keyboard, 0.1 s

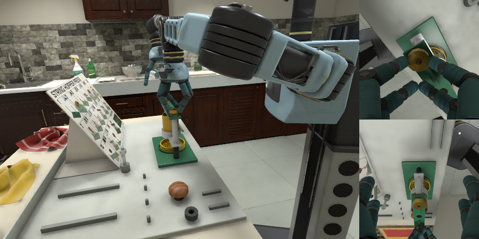R -78 136 853, 5 97 -25, 98 0 21, 112, tips 18 -66 131, 19 66 131, -19 66 131, -19 -66 131. L -19 180 623, 0 100 0, -94 0 34, 23, tips 19 18 131, 19 -20 131, -19 -8 127, -19 7 127. Base. Camera 377, -1 34 94, 100 4 0

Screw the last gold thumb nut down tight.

L> d1 s1 e4 x14
